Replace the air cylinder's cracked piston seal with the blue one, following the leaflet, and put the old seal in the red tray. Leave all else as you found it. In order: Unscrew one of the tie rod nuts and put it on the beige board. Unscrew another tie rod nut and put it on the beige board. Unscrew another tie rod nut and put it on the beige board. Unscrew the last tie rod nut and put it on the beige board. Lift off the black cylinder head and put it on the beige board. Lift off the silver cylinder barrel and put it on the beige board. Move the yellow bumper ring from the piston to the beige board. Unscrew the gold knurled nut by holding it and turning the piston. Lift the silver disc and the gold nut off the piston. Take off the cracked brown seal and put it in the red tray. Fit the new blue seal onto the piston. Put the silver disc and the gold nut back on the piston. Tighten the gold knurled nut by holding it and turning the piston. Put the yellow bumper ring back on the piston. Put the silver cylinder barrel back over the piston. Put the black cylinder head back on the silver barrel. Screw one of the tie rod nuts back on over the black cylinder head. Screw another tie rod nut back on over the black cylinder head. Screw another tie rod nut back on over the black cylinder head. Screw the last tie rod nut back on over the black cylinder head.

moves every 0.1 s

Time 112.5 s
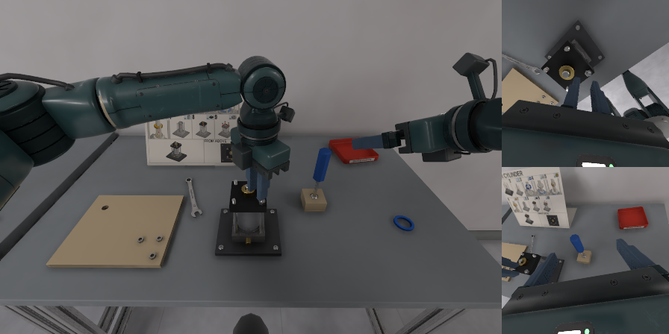C538 R561555344473558577594500533110e629537251 L502579330500600500554500416021e428530310 E500538

L510518500500513500500
L502518500
L500514500
L500508501
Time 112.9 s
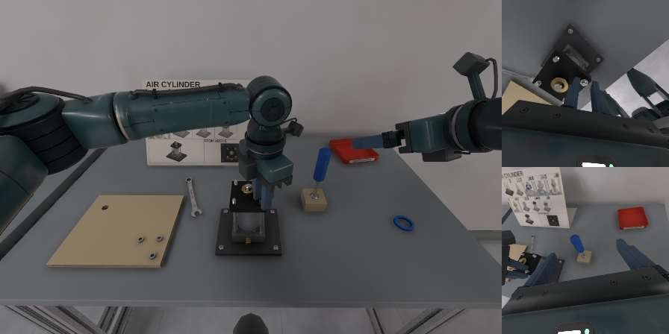C538 R561555344473558577594500533110e629537251 L503586330500600500549500413021e431534311 E500538

L501503501500500500479
hold
hold
hold
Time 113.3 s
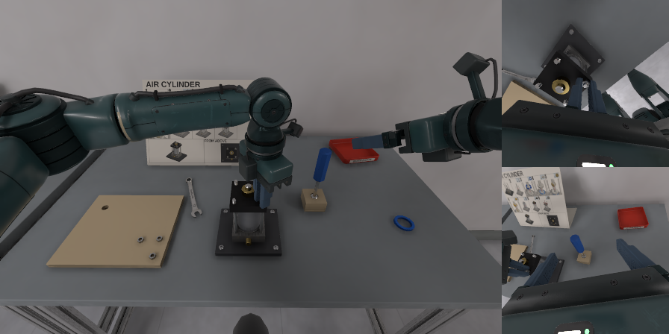C538 R561555344473558577594500533110e630537251 L503586331499600500549500413012e431534311 E500538

hold
hold
L501500498500477499500
L501500498500453499500
L501500499500441500500e501497500
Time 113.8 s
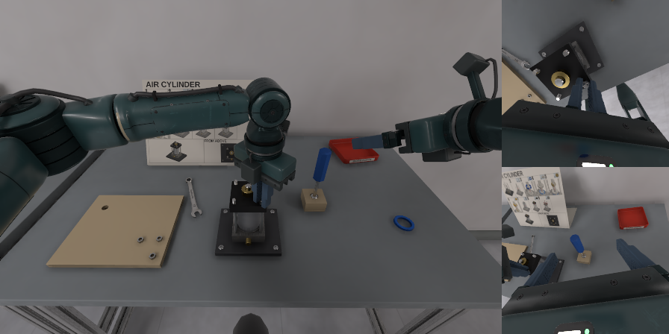C538 R561555344473558577594500533110e629537251 L503586331500600500580500440012e431534311 E500538

L501500499500440500500
L501501500500440500500e502496500
L501501500500440500500
L500501500500440500500e499494499
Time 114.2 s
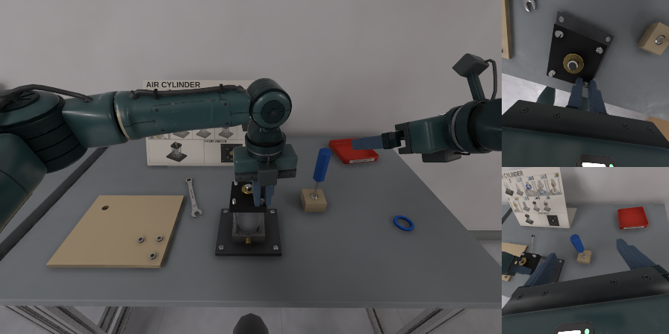C538 R561555344473558577594500533110e629537251 L503587331500600500598500522012e431533311 E500538

L500501500500440500500
L500500500500441500500
L499500500500441500500e501497500
L499500499500440500500
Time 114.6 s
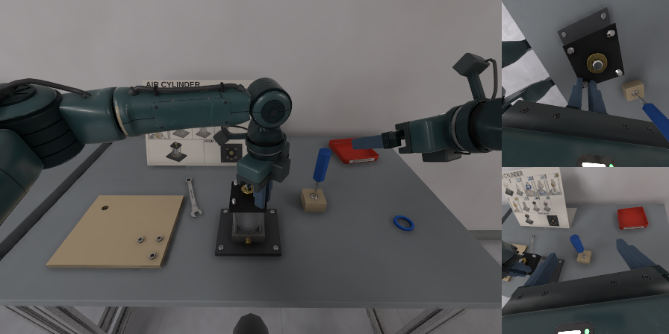C538 R561555344473558577594500533110e629537251 L503586331500600500548500588012e431531311 E500538

L499500499500440500500e499494499
L499500499500440500500
L499500499499440500500
L499500499499441500500e500494499
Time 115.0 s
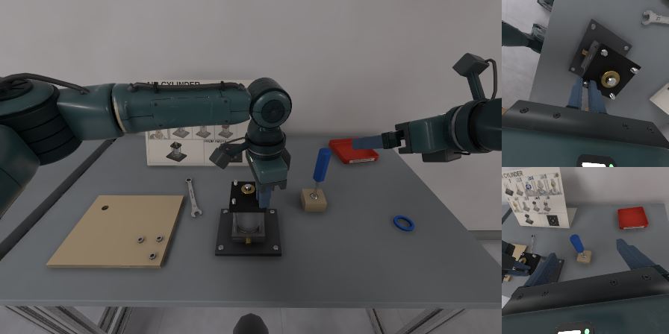C538 R561555344473558577594500533110e629537251 L503586331500600500465500594012e431530311 E500538

L500499498499440500500
L500499498499441500500
L500500498499441500500e501493499
L500499498499440500500
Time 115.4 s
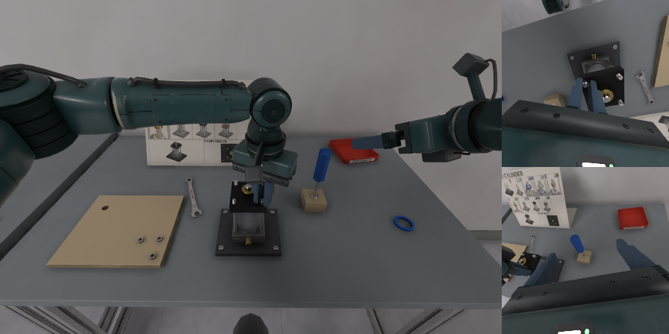C538 R561555344473558577594500533110e629538251 L503587331500600500406500535012e431527310 E500538

L500499498500440500500
L500499498500441500500e500492498
L501499498499441500500
L501499498499441500500
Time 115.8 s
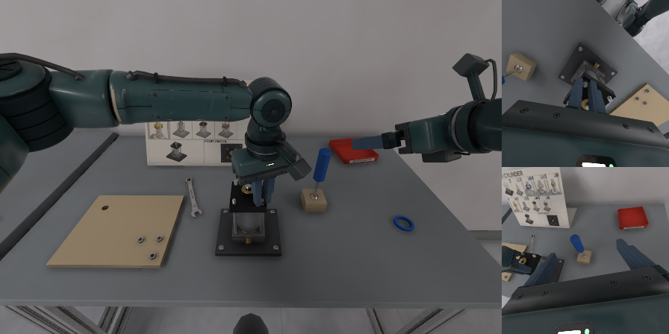C538 R561555344473558577594500533110e630537251 L503586331500600500412500453012e432524310 E500538

L501499498500442499500e501492498
L501499498500450499500
L502500498500460500500
L502499498500475500500
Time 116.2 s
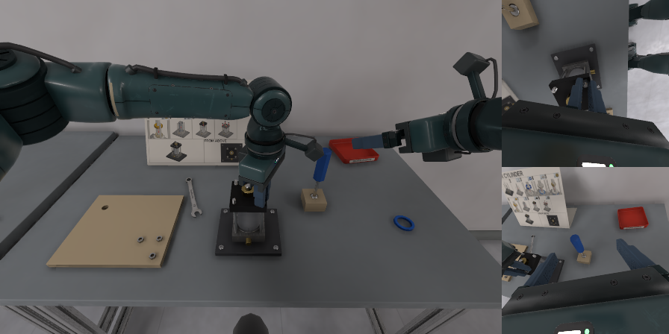C538 R561555344473558577594500533110e630537251 L503586331499600501459500409012e432521309 E500538

L502499498500488499514
L502499498500496499508
hold
L500500500
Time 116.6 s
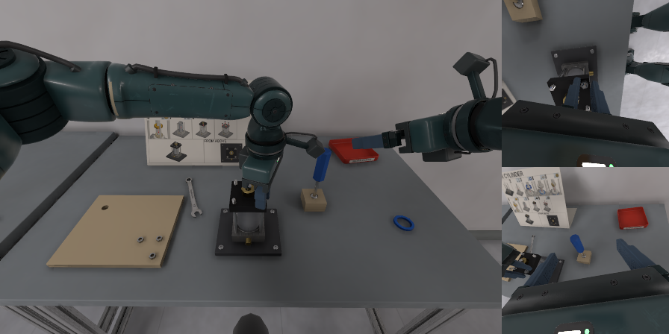C538 R561555344473558577594500533110e629537251 L504586331500600501465501406020e432521309 E500538

L500500501499505500500
L500500501500526500500e501502501
L500500500500548500500
L500500500500559500500
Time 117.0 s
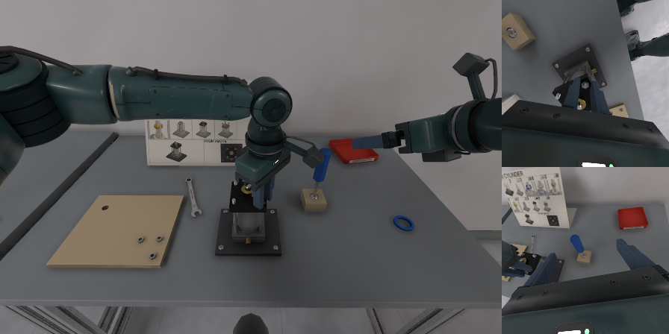C538 R561555344473558577594500533110e629537251 L504586331500600500428500431020e432522309 E500538

L500501500500562500500e499508502
L500501501500563500500
L500500500500563500500
L500500500500563500500e500506501
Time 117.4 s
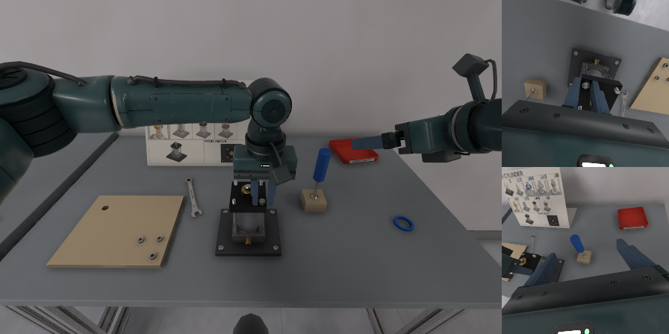C538 R561556344473558577594500533110e629537251 L504586331501600500401501514020e431526310 E500538

L500500500500562500500
L500500500500562500500
L500500500500562500500e500505501
L499500500500562500500
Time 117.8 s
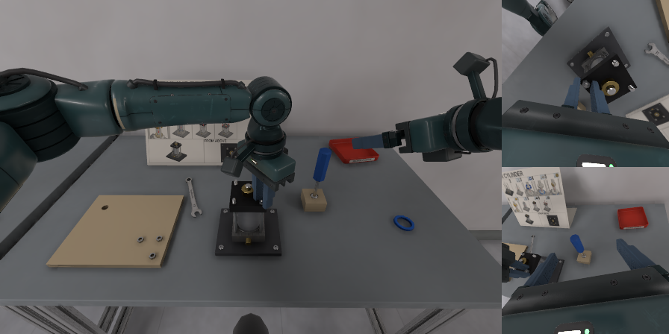C538 R561555344473558577594500533110e629537251 L503586331500600500449501586020e431528311 E500538

L499500500500562500500
L500500500500562500500e501504501
L500500500501562500500
L500499499501564500500
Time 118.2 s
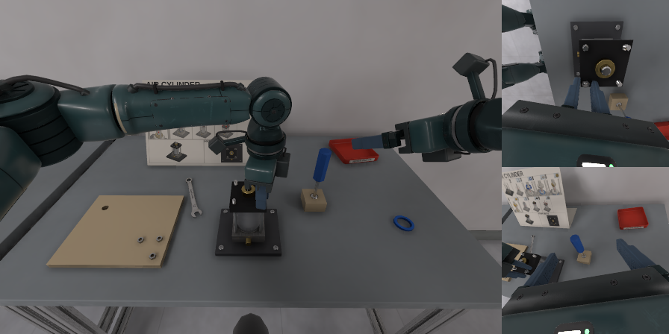C538 R561555344473558577594500533110e629537251 L503586331500600500536500593020e431530311 E500538

L499500500500563500500e501504501
L500500500500562500500
L500500500500562500500
L500500499500563500500e499503500
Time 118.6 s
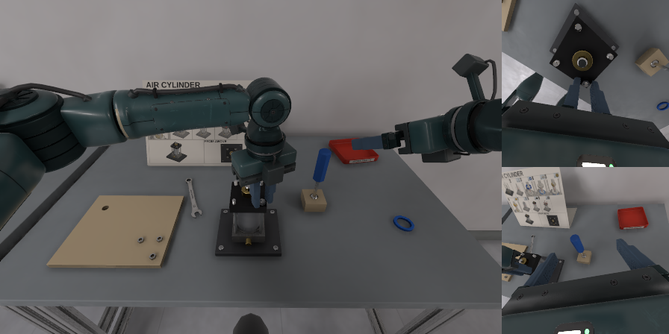C538 R561556344473558577594500533110e629537251 L503586331500600500595500530020e431533311 E500538

L500500500500563500500
L501500500500563500500
L501500500500561500500e500502500
L501501500500552500500
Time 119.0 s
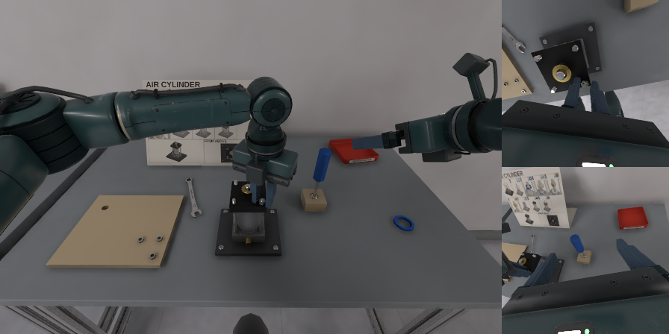C538 R561555344473558577594500533110e629537251 L504586331500600500584500446020e431534311 E500538

L500500500500540500500
L500500500500525500500
L500500501500512500480
hold
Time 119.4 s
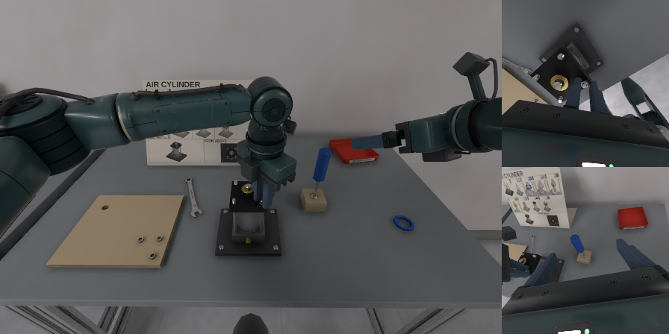C538 R561555344473558577594500533110e629537251 L503586331499600500563500423013e431534311 E500538

hold
L502500499
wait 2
L501500499500475499500
L501500499500450499500e500497500
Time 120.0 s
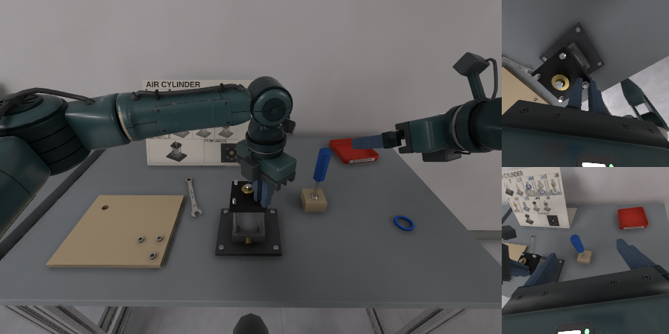C538 R561555344473558577594500533110e630537251 L503586331499600500572500431012e431534311 E500538

L501500499500438500500
L501500498500437500500
L501500498500437500500e499494499
L501499498500436500500
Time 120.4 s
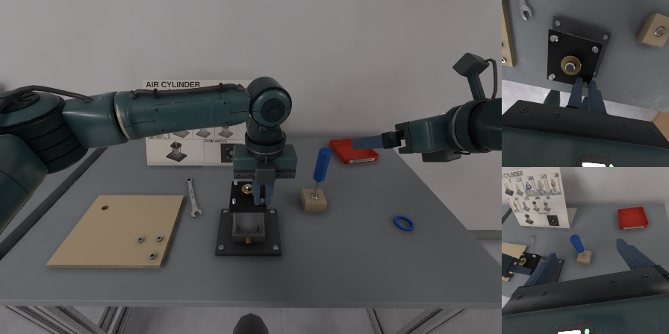C538 R561555344473558577594500533110e630537251 L503586331500600500599500511012e431533311 E500538

L501500498500436500500
L501500498500437500500e501497500
L501500498500437500500
L501500499500437500500e500494499
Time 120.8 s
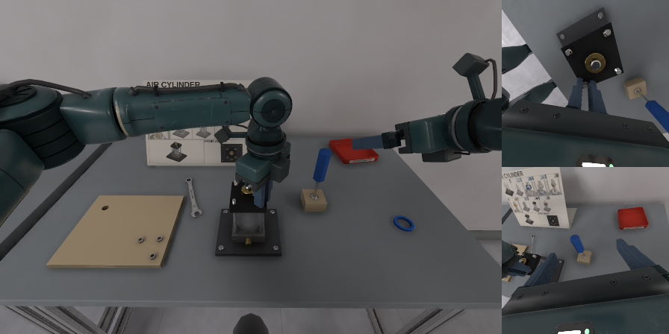C538 R561556344473558577594500533110e629537251 L503586331500600500553500585012e431531311 E500538

L501500498500436499500
L501500498500437499500e500494499
L501500498499437499500
L501500498499437500500
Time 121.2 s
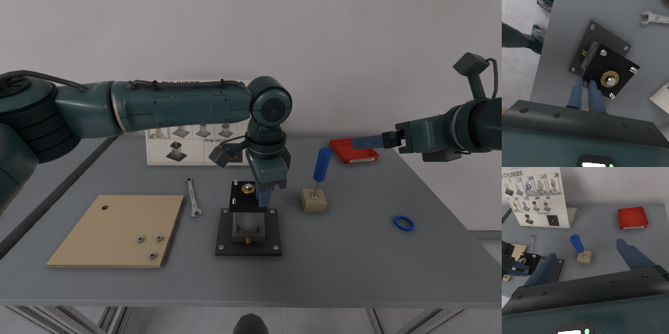C538 R561555344473558577594500533110e629537251 L503586331500600500466500594012e431529311 E500538

L501500498499437500500e501493499
L501500498500437500500
L501500498500437500500
L501500498500437499500e501494499
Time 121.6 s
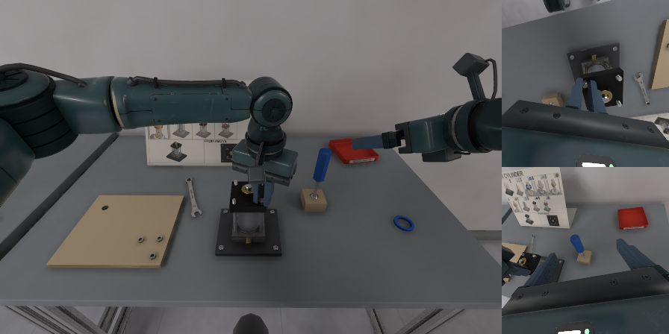C538 R561555344473558577594500533110e629537251 L503586331500600501405500532012e431527310 E500538

L501500498500437499500
L501500498499437499500e501490498
L501500498499437499500
L501500498500438500500
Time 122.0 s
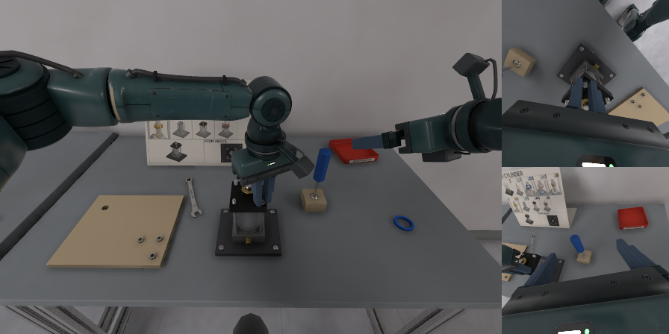C538 R561555344473558577594500533110e629537251 L503586331500600500416500446012e432523309 E500538

L501500498500447500500
L501500498500460500500
L501500498499475499500e501495499
L501500498499488499514
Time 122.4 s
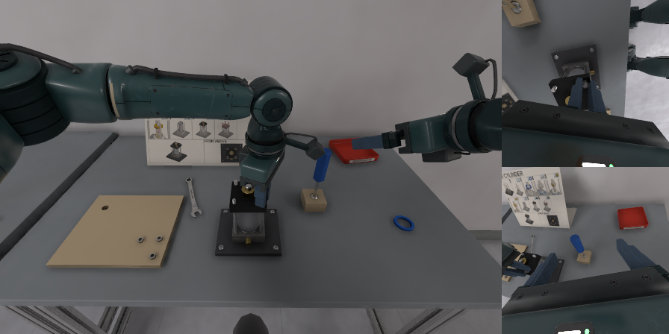C538 R561555344473558577594500533110e629537251 L503586331500600500461500408012e432521309 E500538

L501500498500496500508
hold
hold
L500500501500504500500
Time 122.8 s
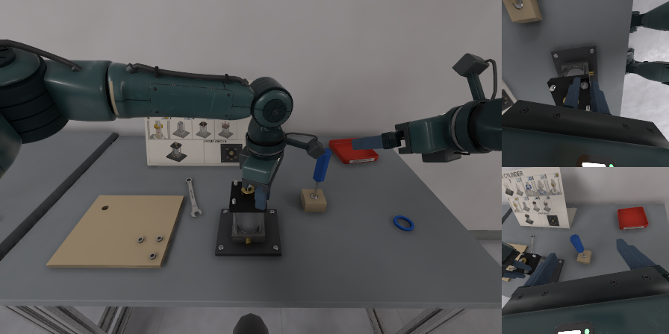C538 R561555344473558577594500533110e629537251 L504586331500600501464500407020e432520309 E500538

L500500501500525500500
L500500500499547500500
L500500500500559500500e498509502
L499500501500562500500
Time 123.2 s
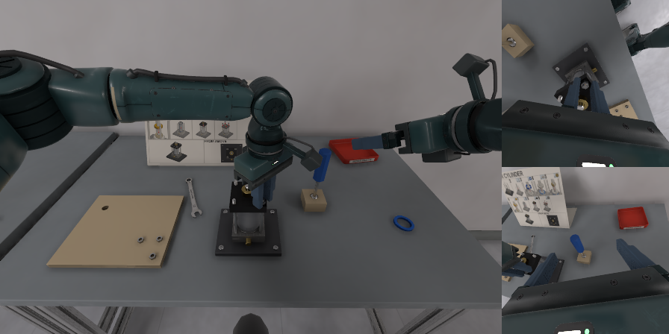C538 R561555344473558577594500533110e629537251 L504586331500600500420500440020e432523310 E500538

L500500501500562500500e499506501
L499501500500563500500
L500500500500563500500
L500500500500563500500e499505501
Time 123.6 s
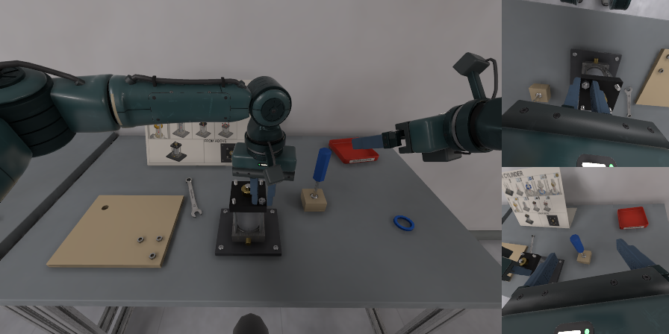C538 R561555344473558577594500533110e629537251 L503586331500600500403500525020e431527310 E500538

L500500500500563500500
L500500500500563500500
L500500500500562500500e500506501
L500500500500563500500
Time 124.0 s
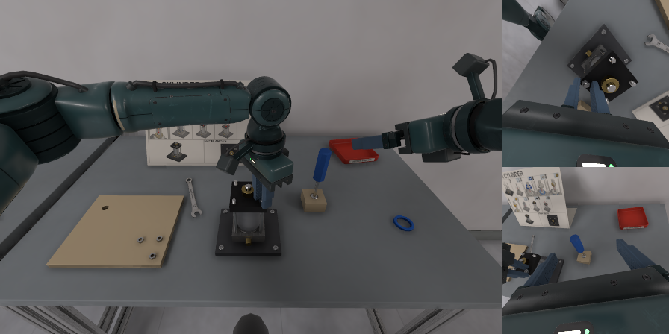C538 R561555344473558577594500533110e629537251 L503586331501600500459500591020e431529311 E500538

L500499500500562500500
L499500500500562500500e499502500
L499500500501562500500
L499500500501563500500
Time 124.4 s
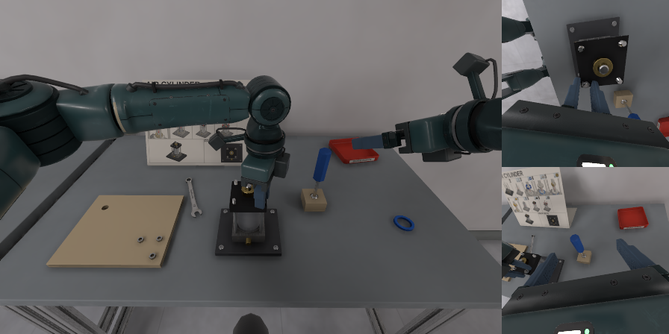C538 R561555344473558577594500533110e629537251 L503586331500600500545500589020e431530311 E500538

L500500500500563500500
L500501499500563501500e502504501
L501501499500563500500
L501500500500563500500e500501500
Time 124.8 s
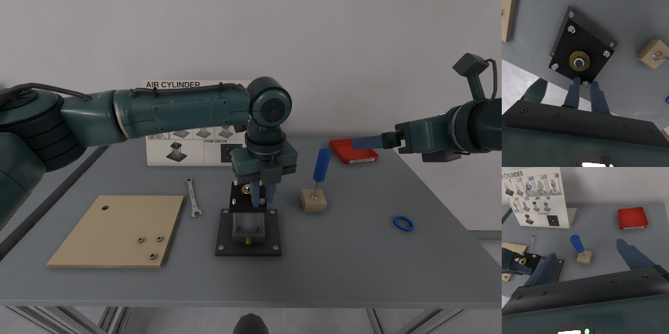C538 R561555344473558577594500533110e629537251 L503586331500600500598500519020e431533311 E500538

L500501501500562500500
L500500500500561500500
L500500499500552500500
L500499500500541500500e500500500
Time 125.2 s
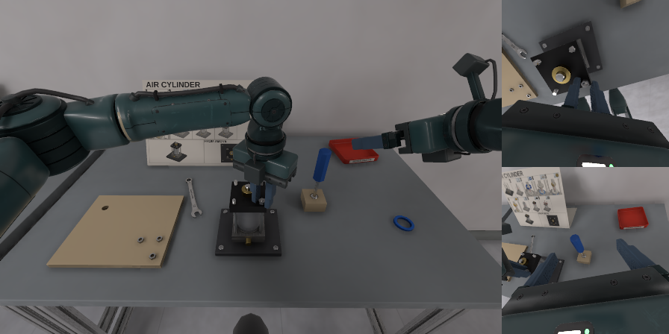C538 R561555344473558577594500533110e629537251 L503586331500600500580500440020e431535311 E500538

L500499500500525500500
L500500500500512500480
hold
hold
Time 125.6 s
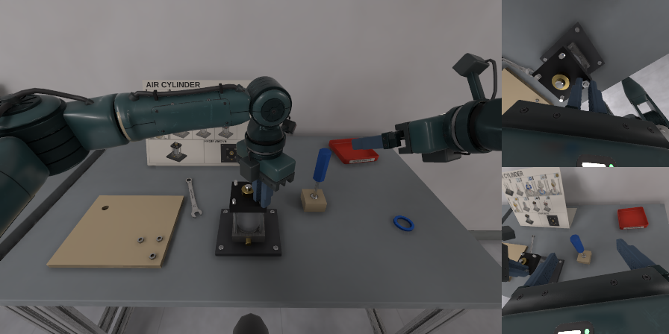C538 R561555344473558577594500533110e630537251 L503586331499600500563501422013e431534311 E500538

L501500499
hold
hold
L501500499500475499500
L501500499500450499500e501496500
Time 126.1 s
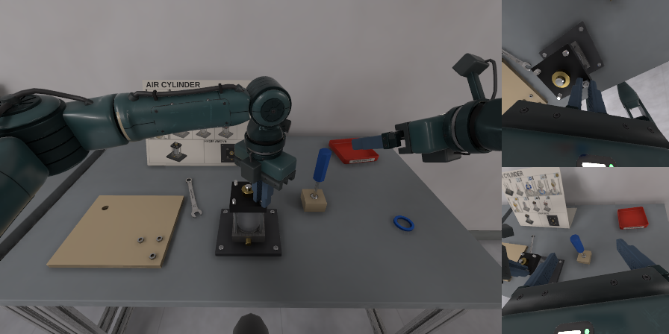C538 R561555344473558577594500533110e629537251 L503586331500600500579500439012e431534311 E500538

L501500499500438500500
L501500500500438500500
L500500500500437500500e501497500
L500500500500437500500
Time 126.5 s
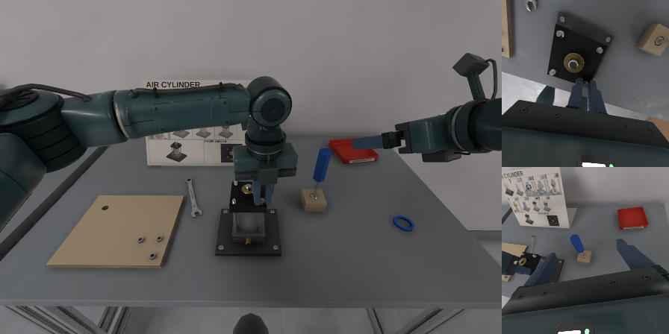C538 R561555344473558577594500533110e629538251 L503586331500600500597500523012e431533311 E500538

L500499500500437500500e499494499
L500499500500437500500
L500500500500437500500
L500500500500437500500e499495499
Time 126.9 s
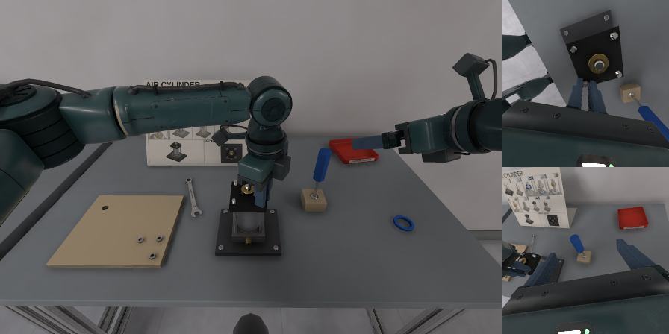C538 R561555344473558577594500533110e629537251 L503586331500600500542500591012e431531311 E500538

L499500500500438500500
L499500500500438500500e500493499
L499500499500437500500
L499500499500437500500
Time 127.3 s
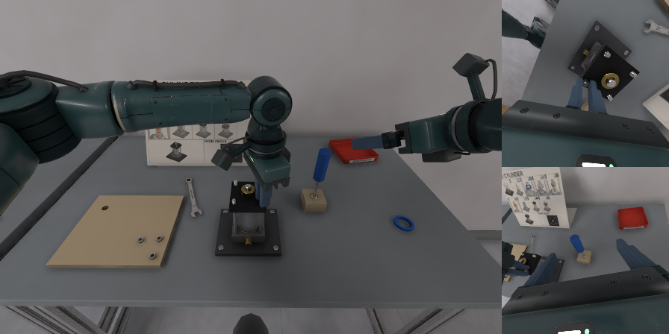C538 R561555344473558577594500533110e629537251 L503586331500600501455500589012e431529311 E500538

L499500499499438500500e500494499
L499500499499438500500
L499500498499438500500
L500500498500437500500e500492498
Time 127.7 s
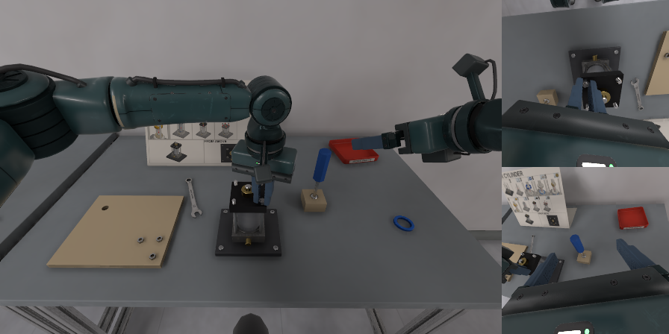C538 R561556344473558577594500533110e629537251 L503586331500600500402500521012e431527310 E500538

L500500498500438500500
L500500498499437500500
L500499498499437500500e501491498
L500499498500439500500
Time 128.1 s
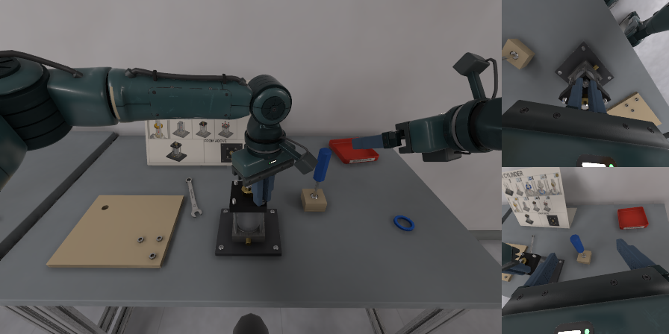C538 R561555344473558577594500533110e629537251 L503585331500600500422500437012e432523309 E500538

L501499498500448500500
L501499498500459499500
L501499498500475499500
L501500498500488500515
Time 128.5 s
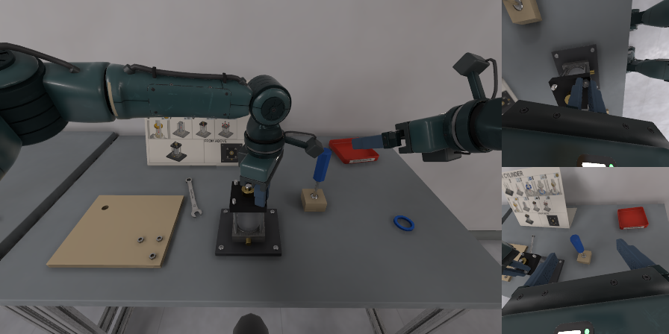C538 R561555344473558577594500533110e629537251 L503585331500600501463501407012e432521309 E500538

L501500498499496500508
Le501496499
hold
L500499500500505500500
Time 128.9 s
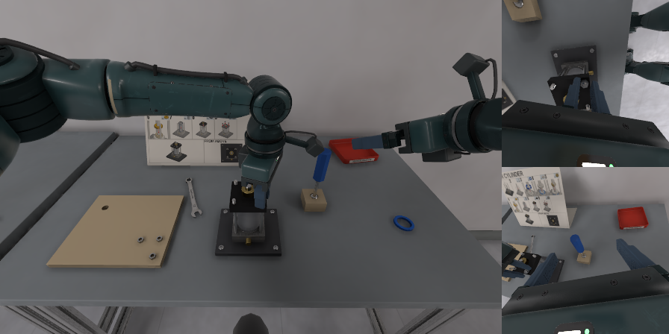C538 R561555344473558577594500533110e629537251 L503585331500600500465500406020e432520309 E500538

L500500500500525500500
L501500501500548500500
L501500501500560500500
L500500500500562500500e498506501
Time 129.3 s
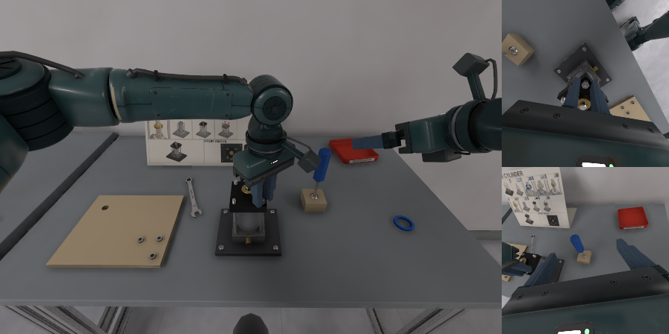C538 R561555344473558577594500533110e629537251 L504585331500600500414500449020e432523310 E500538

L499500500500563500500
L499500500500563500500
L500501500500563500500e498506501
L500501500500562500500
